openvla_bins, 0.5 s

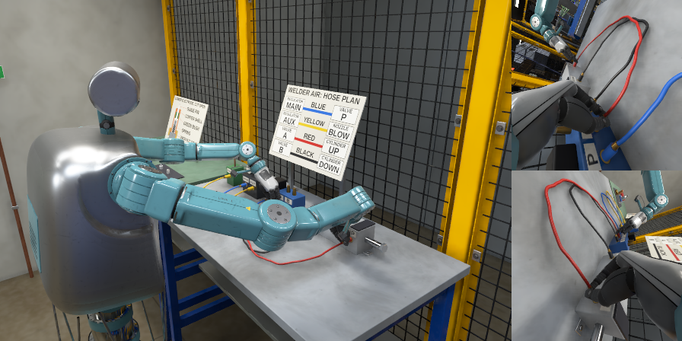R 273 218 1255, 36 77 53, -58 -26 77, 0, tips 17 36 124, 16 54 125, 6 45 62. L 71 123 1534, 29 82 49, -57 -26 78, 0, tips 20 -35 125, 22 -53 126, 6 -44 63. Base. Camera 1534, -2 -94 -34

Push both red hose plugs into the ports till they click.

122 129 125 128 128 128 0 128 126 128 128 130 129 128 128 129 123 130 124 128 128 128 0 128 130 129 128 126 128 128 128 129 128 128 128
